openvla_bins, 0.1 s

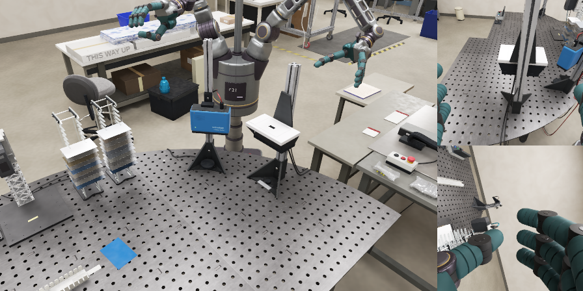R -363 -546 1509, -58 60 -55, -31 -78 -53, 20, tips 0 -26 232, 37 23 234, 0 23 234, -37 23 234. L 631 -394 1718, -69 67 -29, -68 -46 57, 202, tips 0 120 232, 37 -117 234, 0 -117 234, -37 -117 234. Camera 1276, 0 -81 -58

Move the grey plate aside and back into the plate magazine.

119 133 132 134 128 136 26 128 128 128 128 128 128 128 128 128 128 128 128 128 128 128 128 128 128 255 128 128 128 128 128 128 128 128 128 128 128 128
